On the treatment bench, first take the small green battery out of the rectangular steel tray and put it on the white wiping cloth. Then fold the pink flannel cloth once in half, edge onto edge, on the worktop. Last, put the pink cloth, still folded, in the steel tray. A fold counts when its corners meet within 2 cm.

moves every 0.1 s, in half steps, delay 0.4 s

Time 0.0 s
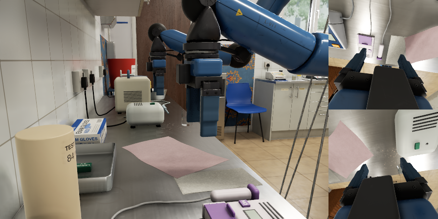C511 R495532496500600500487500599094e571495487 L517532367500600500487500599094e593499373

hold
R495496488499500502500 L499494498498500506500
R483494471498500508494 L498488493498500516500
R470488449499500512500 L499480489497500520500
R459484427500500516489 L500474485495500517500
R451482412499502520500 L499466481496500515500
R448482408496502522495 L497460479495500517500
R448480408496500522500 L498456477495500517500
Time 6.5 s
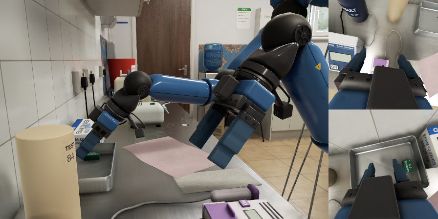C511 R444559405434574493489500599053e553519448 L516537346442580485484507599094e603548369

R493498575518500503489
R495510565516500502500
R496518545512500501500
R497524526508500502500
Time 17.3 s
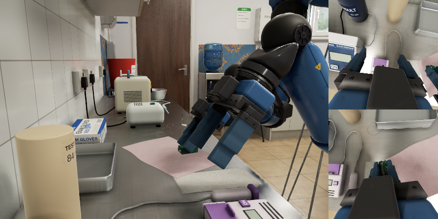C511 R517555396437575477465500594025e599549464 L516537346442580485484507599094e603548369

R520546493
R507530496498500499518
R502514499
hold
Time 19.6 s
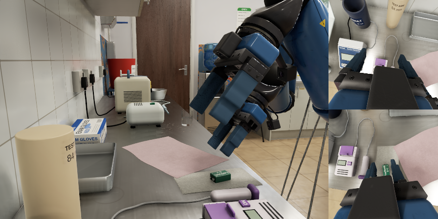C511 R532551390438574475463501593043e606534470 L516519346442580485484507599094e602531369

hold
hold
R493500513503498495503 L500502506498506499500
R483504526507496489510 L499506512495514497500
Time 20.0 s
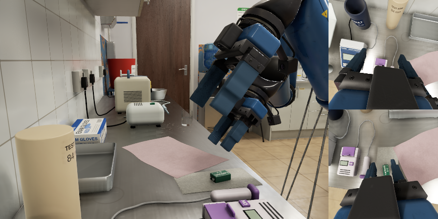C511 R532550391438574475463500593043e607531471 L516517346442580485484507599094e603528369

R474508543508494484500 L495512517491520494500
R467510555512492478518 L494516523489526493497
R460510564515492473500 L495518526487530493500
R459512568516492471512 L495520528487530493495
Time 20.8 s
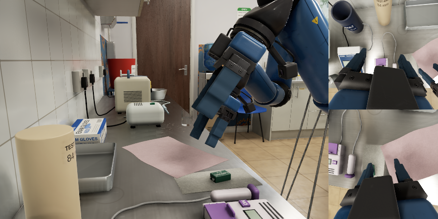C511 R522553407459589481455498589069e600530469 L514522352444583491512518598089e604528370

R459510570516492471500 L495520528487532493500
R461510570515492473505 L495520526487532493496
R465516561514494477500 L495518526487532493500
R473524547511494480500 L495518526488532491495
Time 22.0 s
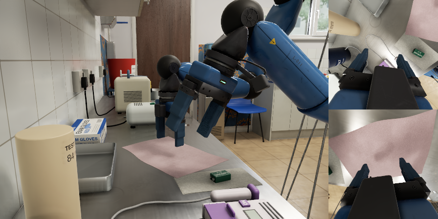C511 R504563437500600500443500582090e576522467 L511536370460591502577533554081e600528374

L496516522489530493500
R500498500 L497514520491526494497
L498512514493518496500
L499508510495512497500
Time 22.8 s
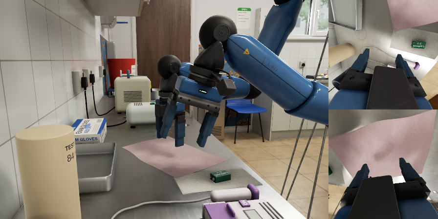C511 R504563437500600500443500582090e576522467 L509543379470596501595529514078e596526377

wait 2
R500514500
R502530501
R501538502
R501536502
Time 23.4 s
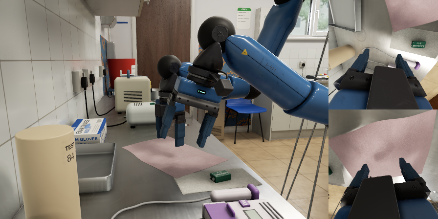C511 R504563437500600500443500583090e576522467 L509543379470596501595529514078e596526377

R502528501
R500518500
hold
R500502500
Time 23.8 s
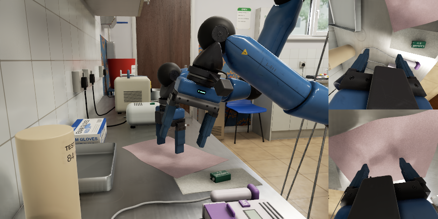C511 R504571437500600500444500583090e577523467 L509543379470596501595529514078e596526377

hold
hold
hold
L500500500
R502504501
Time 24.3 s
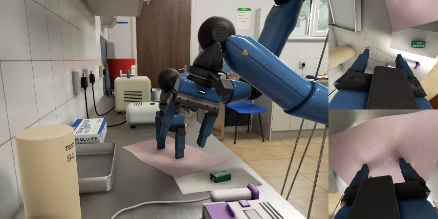C511 R504573437500600500443500582090e578523467 L509543379470596501595529514078e596526377

hold
R502504507500498500500
R508504517500490500500
R514504526500484500500
R514504533500480500500
R514504535500478500500
R513506530502476501500
R512506526502476499500
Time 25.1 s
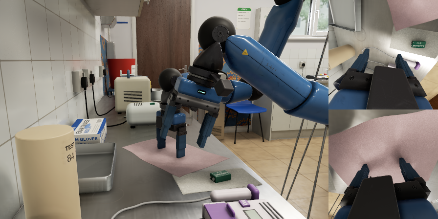C511 R506573440500600500438500579090e580524469 L509543379470596501595529514078e596526377

R510506523501476498500
R508504519500476500500
R507504514502476501500
R505506512502476501500
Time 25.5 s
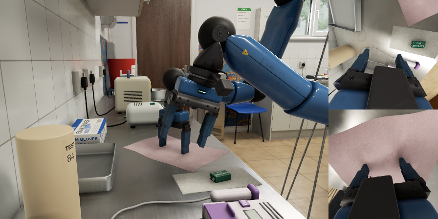C511 R508573446500600500425500567090e583526472 L509543379470595501595529514078e596526377

R504506507500476500500
R503504503500476500500
R502504501502476501500
R499504496502476501500
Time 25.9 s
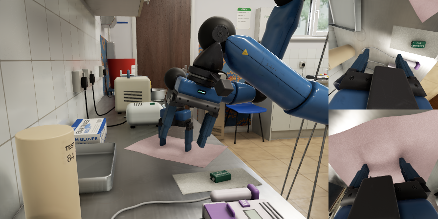C511 R509573449500600500414500552090e585527473 L509543379470596501595529514078e596526377

R498504491500476500500
R497504487500476500500
R496504482500476500500
R495504478500476500500
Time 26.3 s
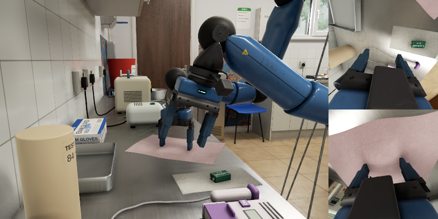C511 R510573449500600500407500536090e585527473 L509543379470595501595529514078e596526377

R493504473500476500500
R492504469500476500500
R491504464500476500500
R489504462500476500500
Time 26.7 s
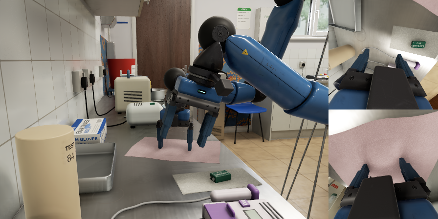C511 R509573446500600500402500518090e583526472 L509543379470595501595529514078e596526377

R486504459500476500500
R488504460500478500500
R490504466500484500500
R494504478500490500500
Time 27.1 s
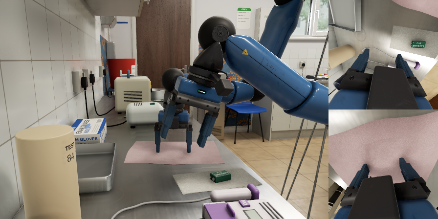C511 R507573439500600500400500500090e580524469 L509543379470595501595529514078e596526377

hold
hold
R501504498
R501504498500498500500
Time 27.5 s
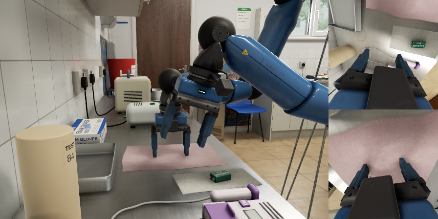C511 R504573432500600501401500488090e576522465 L509543379470595501595529514078e596526377

hold
hold
R500488500 L499510518500500494500
R501470504498500499496 L498520539499500487500
R496462524496500501500 L495530559499500481500
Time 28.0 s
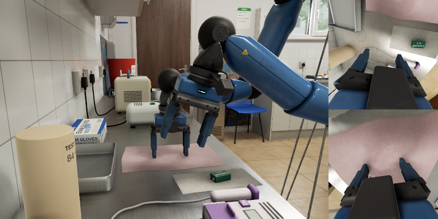C511 R504573431500600500401500487090e576522465 L509543379470595501595529514078e596526377

R494464546494500500495 L495538575498500477500
R492474560490500497500 L496542586498500475500
R491486564490500497495 L497544588498500475500
R495492550492500498495 L495546581499500479500
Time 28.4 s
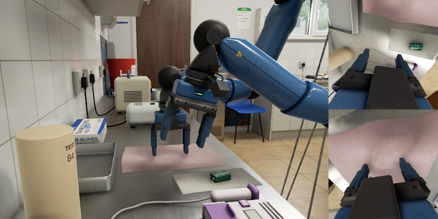C511 R504569432500600499401500487090e576522466 L509546385477597501596523514078e592525379

R498494532496500499495 L494544571501500488500
R498496516 L495536550502500494500
R499498502500500500500 L498524532
R501500498 L498512516
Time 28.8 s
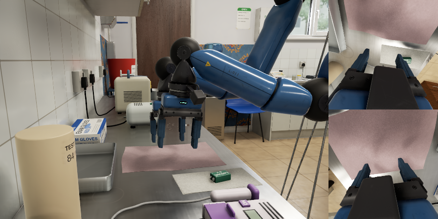C511 R502564445501600492401500487080e577523472 L507556404496600499599504513078e583519387

hold
hold
hold
R502508501500494500500 L502508499500494500500
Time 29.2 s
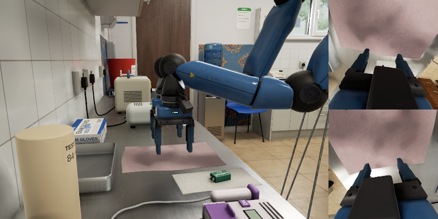C511 R502564448501600491401500487078e577523473 L506564414501600499599499513078e581517391

R502516499500488500500 L502516499500488500500
R504522499500484500500 L504522499499486502500
R504524499500484500500 L504524499501484502500
R504526499500484500500 L502526499502484501500
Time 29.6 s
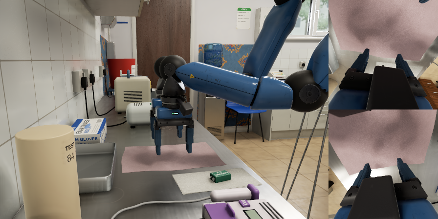C511 R502564448501600491401500485078e577524473 L506565414500600500599500515078e582518391

R502524501499486502500 L502524499500486500500
R500520500 L502520501
R500514500500498500500 L502514501
L500506500
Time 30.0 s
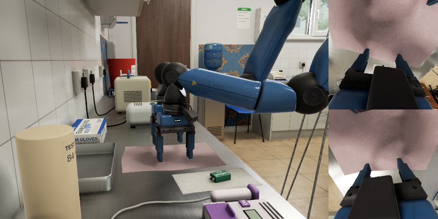C511 R503570448503600491404500473078e578524473 L507570414500600500596500527078e583519390

R502502501 L500502500
hold
hold
hold
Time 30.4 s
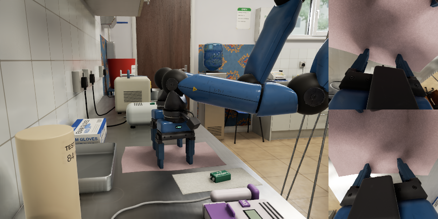C511 R503573448503600491405500470078e578524473 L507573414500600500595500530078e583519390

R500506500 L500504500
hold
L500506500
R501508498500500500490 L501506498500500500490
R501508498500500500490 L501506498500500500490
R501508496500500500490 L501506496500500500490
L501506496500500500490
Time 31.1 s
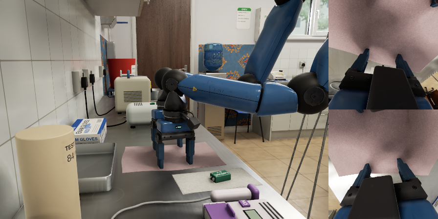C511 R503573448502600492405500470078e578524473 L507573414500600500595500530078e583519390

R501506496498500499490 L501506496500500500490
R501506496498500499490 L499506496500500500490
R501508496498500499490 L499506496500500500490
R501508496500500500490 L501506496500500500490
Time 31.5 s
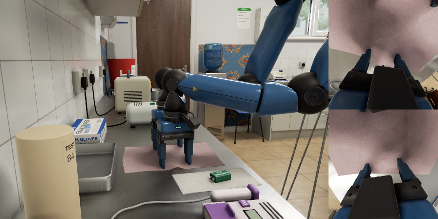C511 R503573447502600492405500469068e578524473 L507573414500600500595500530068e583519390

R501508498500500500490 L501506496500500500490
R501506496498500499490 L501508496500500500490
R501508498498500499490 L501508496
R499508498500500500490 L501508496500500500490
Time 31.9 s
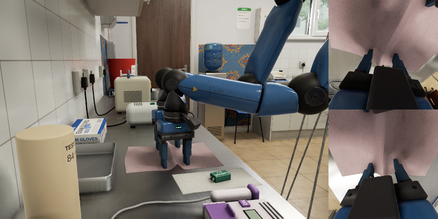C511 R503573447503600492405500469053e578524473 L507573413500600500595500530058e583519389

R498508499500500500490 L501506498500500500490
R500508500498500499490 L499508498500502500490
R500508500498502499490 L498508499500502500490
R500508500500502500490 L500508500500500500490
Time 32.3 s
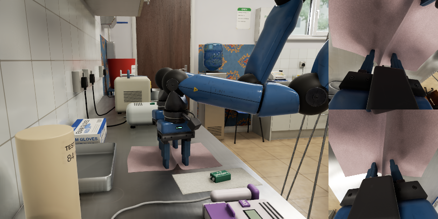C511 R503573446502600492405500469033e578524472 L508573413500600500595500531041e584519389

R498508499500500500491 L500508500500500500490
R498510499500500500493 L498508499500500500490
R498508501498500499495 L498508499500500500491
L500508500500500500495
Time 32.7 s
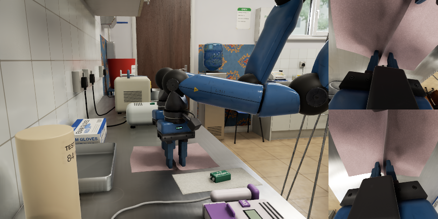C511 R503573446502600492405500470014e578524472 L508573413500600500595500530022e584519389

R499510502501500498500 L500508500500500500495
L500508500500500500495
R500508500
hold
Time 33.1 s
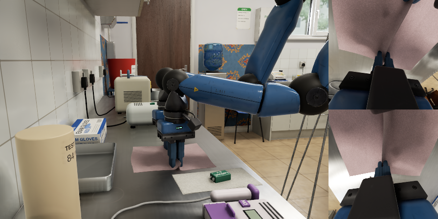C511 R503573446502600491405499469003e578524473 L508573413500600500595500530011e584519389

L501510498
hold
R499508502 L500508500
hold
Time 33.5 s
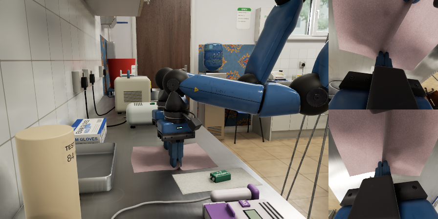C511 R503573446502600492405500469003e578524472 L508573413499600500595501531003e584519389

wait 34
R495488503499504504500 L496490501499506504500
R488466505498508508500 L489466503498508508500
R482440506497510512500 L482438506499508512500
R478422505498510514500 L478422505498510514500
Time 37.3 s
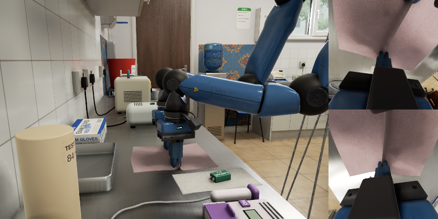C511 R503573446502600492405500469003e578524472 L508573413499600500595501531003e584519389

R474416504498510516500 L474418504496510515500
R471418501496510515500 L469418500496510515500
R466422497496508515500 L466422497496508515500
R466428497498508514500 L466428497496508514500
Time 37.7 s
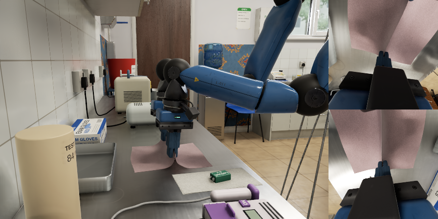C511 R499561447493599490403491476003e578524473 L504561413491600499597509524003e584519390

R488454499497510512500 L490454499497510512500
R516484500496508507500 L516484502498508508500
R544516505 L542518505
R558538507500502500500 L558538507498502499500
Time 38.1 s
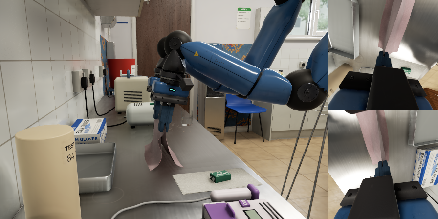C511 R492543447481597489404479483003e573522472 L497544413479598497596521517003e579516392

R560550508501502496500 L560548508499502496500
R554550506502500494500 L556552507502500494500
R548552506501500490500 L550552507503500490500
R544552505502500486500 L544550505502500486500
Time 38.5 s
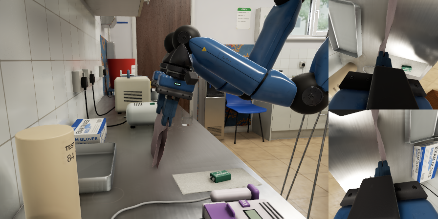C511 R500545448477597488404476487003e582526474 L504546414476597497596524512003e587521391

R540550506502500484500 L540550504502500484500
R536546505502500484500 L536548503502500484500
R534544505502500484500 L534546503502500484500
R532542502502500484500 L532542504502500484500
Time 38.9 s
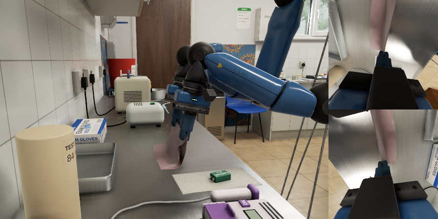C511 R511557449484598489402483487003e592529476 L516557416483599498598517512003e596525389

R528538503502500486500 L528536503502500486500
R522528504501500490511 L522528502501500490511
R512514501 L512516501
R504504501 L504504501501500498500
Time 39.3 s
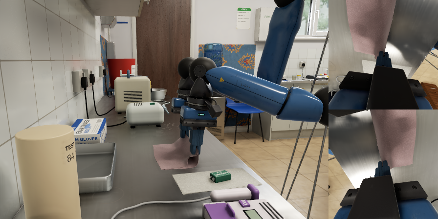C511 R519567450497600491401495487003e595530477 L523568417495600500599505513003e599526388

hold
R500500500
hold
R500500500500500500509 L500500500500500500509
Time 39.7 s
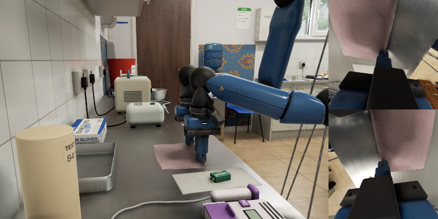C511 R522571451501600491401500487012e596530477 L526572417500600500599500513005e599526387

R498498499 L498498499
R496496499 L496496499
R498496499
hold
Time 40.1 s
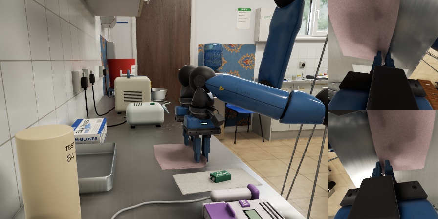C511 R522571451501600491401500487023e596530477 L526572417500600500599500513023e599526387

hold
hold
hold
R500502500500500500489 L500502500500500500489
R500504500500500500478 L500504500500500500478
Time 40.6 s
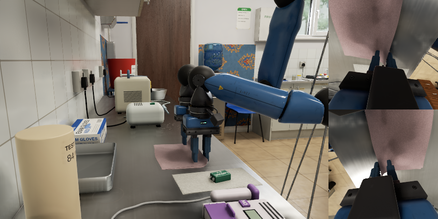C511 R521571451501600491401500487023e596530477 L526571417500600500599500513023e599526387

R500504500
L502502501
hold
L500500500
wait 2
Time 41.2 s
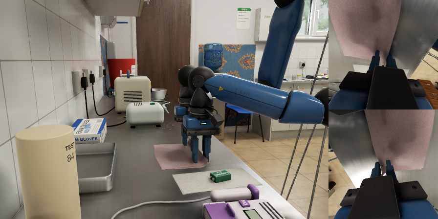C511 R521571451501600491401500487004e596530477 L526572417500600500599500513011e599526387

R494486498499500504500 L494486500499500504500
R486472498499498510500 L486470498499500510500
R480458497498498514500 L480456497498500516500
R476444496497500518500 L476446496497498520500
R469434494498500522500 L470434494496498522500
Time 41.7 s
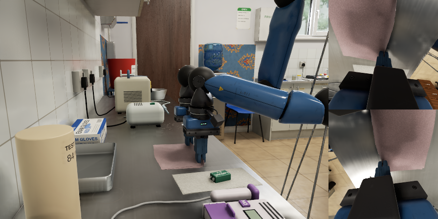C511 R521571451501600491401500487002e596530477 L526572417500600500599500513002e599526388

R463430492498500524500 L463428490496500524500
R458430487496500524500 L456428488497500526500
R453432483496500524500 L452430485498500524500
R449432480498500524500 L449432480496500524500
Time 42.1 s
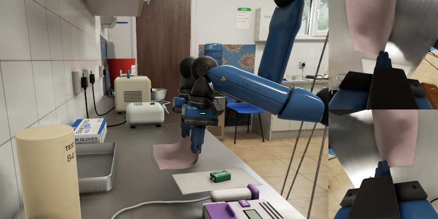C511 R516560450489599489402487487002e595530477 L521561416487599498598513513002e599526388

R446434477498500524500 L446436477496500524500
R440440476496500524500 L440440476496500524500
R434448474496500522500 L436448475496500522500
R428460475497500520500 L428458475499498520500
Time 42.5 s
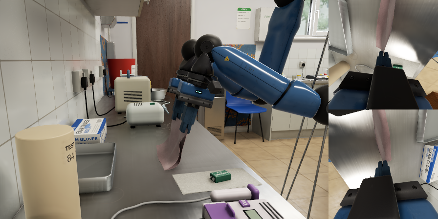C511 R506545447471595487406469487002e589528475 L511545413469595496594531513002e595525389

R424472474497500520500 L422470473499500520500
R420482473497500520500 L420482473497500520500
R418490472499500518500 L418490472497500518500
R418494474497500518500 L416492474497500518500
